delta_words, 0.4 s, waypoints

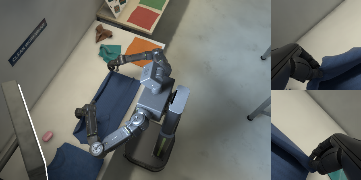R -153 1777 1192, 0 100 0, -92 0 39, 0, tips 14 34 103, 19 47 105, 4 46 105, -11 41 102, -23 42 92. L -349 1702 736, 1 100 0, 97 -1 -25, 0, tips 12 -34 105, 16 -47 107, 3 -44 106, -11 -39 102, -23 -39 92. Base. Camera 2641, 3 87 49, 100 -3 0

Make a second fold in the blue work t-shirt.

R right 23 down 9 near 10 tipaway 0t500517493i498488495m500495498r500501500l500500500 L right 53 down 24 near 23 tipnear 1 tipright 3t503475489i501517493m501508496r500500500l500499500 B500500500
